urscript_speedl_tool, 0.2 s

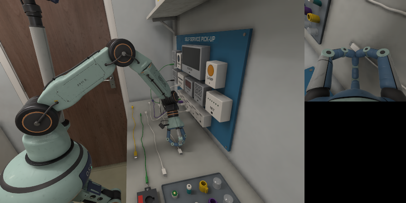R 89 514 551, 10 82 -56, -13 57 81, 2, tips 0 -8 133, 9 5 132, -8 5 132. Base. Camera 539, -4 42 91, 100 9 0

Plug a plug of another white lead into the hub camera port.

speedl(in_tool([-0.001, 0.017, 0.023, -0.58, 0.00, -0.04]), a=5)
rq_move(209)
set_thumb([0.000, -0.029, -0.004])
set_index([0.026, 0.015, 0.004])
set_middle([-0.032, 0.017, 0.003])
set_base([0.000, 0.000, 0.00])
